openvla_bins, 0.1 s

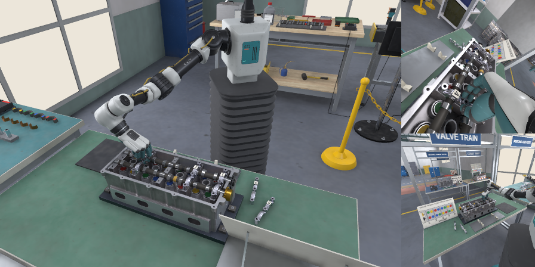R -224 101 1078, 5 83 55, 93 16 -33, 12, tips 16 31 124, 24 58 125, 6 57 125, -10 40 60, -20 38 54. Base. Camera 853, -3 -82 -57

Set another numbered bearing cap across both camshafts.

128 128 129 128 127 127 0 128 126 129 128 129 128 128 128 128 128 128 128 128 128 128 128 128 128
